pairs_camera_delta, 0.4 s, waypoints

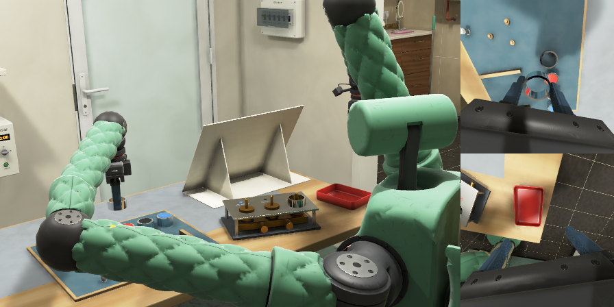R 405 -55 1944, 3 96 29, 48 -27 83, 110. L -308 132 1691, 4 96 29, -23 -27 93, 50. Camera 737, -3 -96 -29

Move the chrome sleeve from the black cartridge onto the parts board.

R: position x=+0 y=+0 z=+0 rotation rx=-0.1 ry=+0.0 rz=+0.1 | L: position x=-67 y=+21 z=-8 rotation rx=+0.0 ry=-0.1 rz=+0.3 grip=-10
